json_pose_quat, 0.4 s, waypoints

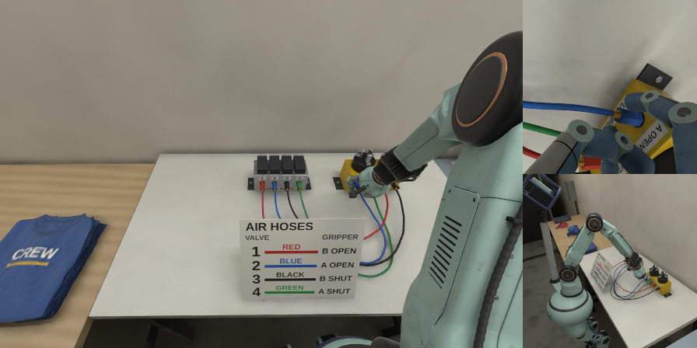R 439 -249 59, 36 -8 -93, 91 -19 37, 36, tips 0 27 98, 22 13 146, -22 13 146. Base. Camera 49 193 670, 66 -15 -74, -22 -98 0
{"arm": {"position": [0.439, -0.249, 0.059], "rotation": [0.148, 0.764, 0.617, 0.116], "gripper": 0.036, "thumb": [0.000, 0.027, 0.098], "index": [0.022, 0.013, 0.146], "middle": [-0.022, 0.013, 0.146]}, "base": [0.000, 0.000, 0.000]}

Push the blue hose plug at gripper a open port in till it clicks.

{"arm": {"position": [0.436, -0.248, 0.076], "gripper": 0.037, "thumb": [0.000, 0.027, 0.099], "index": [0.023, 0.013, 0.146], "middle": [-0.023, 0.013, 0.146]}}
